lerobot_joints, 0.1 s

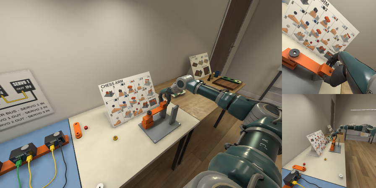R joints 96 103 -96 92 89 -52 -1, 425 -588 921, 1 0 -100, 99 -17 1, 30, tips 16 23 124, 24 67 125, 7 68 125, -11 43 56, -22 42 51. Torso joints 626. Base. Head -44 33. Camera 115 -69 1369, 60 -58 -54, -70 -72 0
{"j1.pos": 95.9, "j2.pos": 102.6, "j3.pos": -95.9, "j4.pos": 91.8, "j5.pos": 89.5, "j6.pos": -52.2, "j7.pos": -1.2, "grip.pos": 31, "thumb_x.pos": 15.6, "thumb_y.pos": 22.9, "thumb_z.pos": 124.3, "index_x.pos": 24.3, "index_y.pos": 67.4, "index_z.pos": 125.3, "middle_x.pos": 6.5, "middle_y.pos": 67.5, "middle_z.pos": 125.1, "ring_x.pos": -10.5, "ring_y.pos": 42.7, "ring_z.pos": 56.1, "little_x.pos": -22.1, "little_y.pos": 42.0, "little_z.pos": 50.6, "t1.pos": 626.5, "forward.pos": 0.0, "left.pos": 0.0, "turn_left.pos": 0.0, "pan.pos": -44.1, "tilt.pos": 32.7}

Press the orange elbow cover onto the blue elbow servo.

{"j1.pos": 96.1, "j2.pos": 102.6, "j3.pos": -95.0, "j4.pos": 92.0, "j5.pos": 89.3, "j6.pos": -53.3, "j7.pos": -1.0, "grip.pos": 35, "thumb_x.pos": 15.6, "thumb_y.pos": 19.8, "thumb_z.pos": 124.3, "index_x.pos": 24.3, "index_y.pos": 70.0, "index_z.pos": 125.3, "middle_x.pos": 6.5, "middle_y.pos": 70.1, "middle_z.pos": 125.1, "ring_x.pos": -10.7, "ring_y.pos": 43.0, "ring_z.pos": 56.1, "little_x.pos": -21.5, "little_y.pos": 41.6, "little_z.pos": 50.9, "t1.pos": 626.6, "forward.pos": -0.1, "left.pos": 0.0, "turn_left.pos": 0.0, "pan.pos": -44.0, "tilt.pos": 32.7}
